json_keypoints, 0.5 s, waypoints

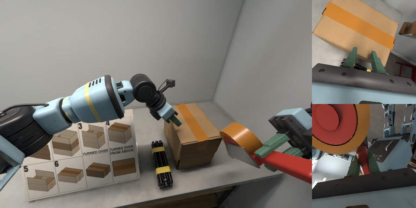R 344 -252 1102, -32 81 -49, -62 -56 -54, 22. L 558 -78 1027, 19 -57 -80, -91 -41 8, 37. Base. Head 0 34. Camera 190 0 1358, 83 0 -56, 0 -100 0
{"right": {"points": [381.8, -349.7, 1160.4, 356.8, -240.1, 1113.5, 330.8, -263.7, 1090.8]}, "left": {"points": [535.1, -9.7, 1123.2, 532.5, -90.0, 1029.6, 584.1, -66.6, 1025.4]}, "base": [0.0, 0.0, 0.000], "head": [-0.001, 0.599]}

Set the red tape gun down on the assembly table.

{"right": {"points": [407.4, -373.0, 1161.3, 375.0, -291.0, 1079.3, 366.3, -306.7, 1069.5]}, "left": {"points": [519.8, 2.6, 1114.7, 531.3, -83.4, 1028.2, 571.6, -56.8, 1020.9]}, "base": [0.2, 0.1, 0.000], "head": [-0.002, 0.600]}
